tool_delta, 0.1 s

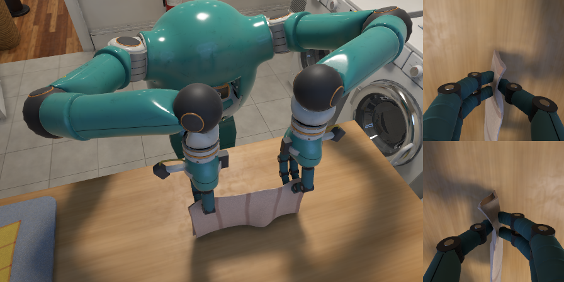R -11 524 273, 3 99 -13, -24 13 96, 2, tips 0 -7 147, 12 12 147, -12 13 146. L 174 525 323, 4 99 -12, 26 -12 -96, 1, tips 0 13 146, 12 -5 146, -12 -6 146. Camera 647, 0 77 64, 100 0 0

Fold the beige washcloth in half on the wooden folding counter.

R500500500500500500498t500516492i500489495m500490496 L500500500500500500499t500486494i500509496m500509496
